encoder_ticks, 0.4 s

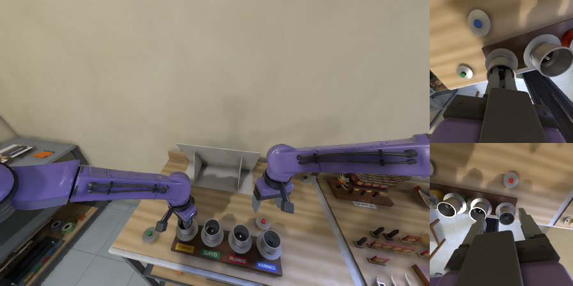R joints 165 41 18 129 -33 -70 63, 391 -242 245, 0 0 -100, 0 -100 0, 74. L joints 122 16 50 108 -47 -66 42, 434 44 145, 0 0 -100, -75 -66 0, 14. Torso joints 761. Base. Camera 137 -16 713, 80 -14 -58, -18 -98 0
3921,2513,2253,3514,1674,1249,2761,74,3435,2235,2620,3273,1513,1302,2523,14,761,0,0,2048

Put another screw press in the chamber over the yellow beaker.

3920,2513,2253,3513,1674,1249,2761,74,3421,2236,2623,3269,1498,1302,2529,0,761,0,0,2048
